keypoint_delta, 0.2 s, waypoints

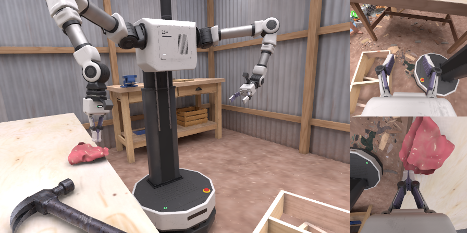R -280 211 683, -10 99 -9, -71 -14 -69, 0. L 331 183 1138, -69 43 -59, -65 0 76, 70. Camera 1035, -1 22 98, 100 6 0

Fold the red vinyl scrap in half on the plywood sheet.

R523504520470495473471488474 L501501499500499500500500500
